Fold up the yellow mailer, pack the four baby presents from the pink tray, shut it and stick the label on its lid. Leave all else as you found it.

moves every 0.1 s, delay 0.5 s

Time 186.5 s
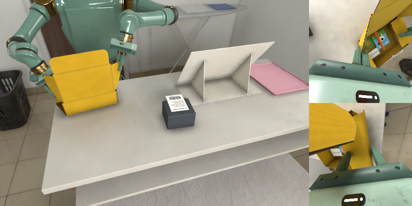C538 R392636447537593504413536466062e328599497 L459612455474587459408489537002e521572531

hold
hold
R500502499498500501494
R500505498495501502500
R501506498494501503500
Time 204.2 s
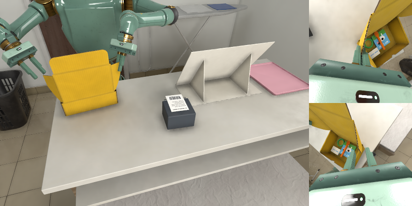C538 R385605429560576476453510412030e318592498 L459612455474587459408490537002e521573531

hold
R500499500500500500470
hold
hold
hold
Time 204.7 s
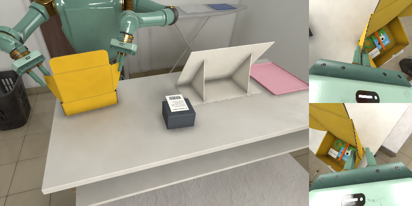C538 R390611428560576476453510412030e321594497 L459612455474587459408490537002e521573531

hold
hold
hold
hold
R500499502499504500500 L498499502501496499500
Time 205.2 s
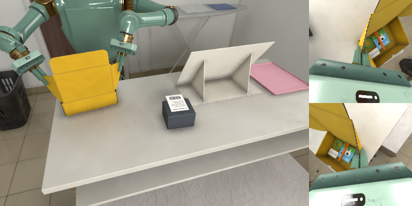C538 R390611427560576476453510412002e321594497 L459612455474587459408490537002e521573531

R501499503499507501500 L496499502501492499500
R502498504499508501500 L495499502501491498500
R502498504499509501500e499504502 L495499502501490498500
R503498504499510501500 L495499502501489499500
R503498504499511501500 L495499502502489499500
R504498505500512501500 L494499501502487498500
R504498505499512501500 L493500501501486498500
R504499505499513501500 L493500501501486498500
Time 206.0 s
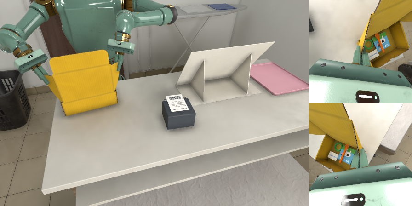C538 R391611429555577468441508419002e320596498 L457612455481588456403491523002e519571529

R504499505499514501500 L493499501501485498500
R505499505499514502500 L493499500501484498500
R505498504499514502500 L493499499501485498500
R506498504499513502500 L493499499501485498500
R506499504500513502500 L494499499501485498500
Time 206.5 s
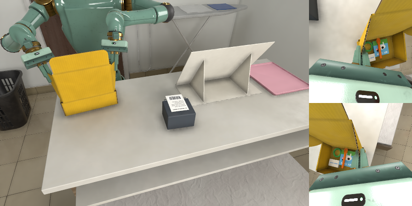C538 R393611431543578454423506436002e320596499 L453612456496589454400494497002e513567524

R505499503500512501500 L494499499501487498500
R505499502499511501500 L494499499501488498500
R504498502499510501500 L495499499501489499500
R504498502500509501500 L496500498501490499500
R504499502500509501500 L496500498500491499500
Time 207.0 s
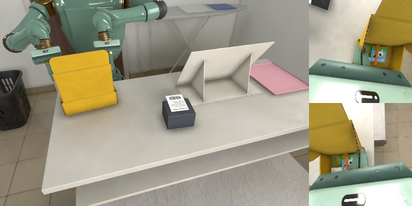C538 R396610433526578444408502460002e325595496 L450612455513590457406498467002e503561517

R504499502499508501500 L496500499500492499500
L498500499500495499500
R501498501500501500500 L499500500
R500499501
hold
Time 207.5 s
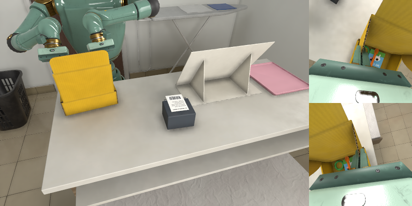C538 R399610434514578440403500477002e331594495 L447612454523590462414500449002e495558514

hold
R499500503498500499500 L499501503498500499500
R499501505495500498500 L498502505495500498500
R498502507494500497500 L497502506494500497500
R498502507493500497500 L497502507493500497500
R498502508492500497500 L497503507492500497500
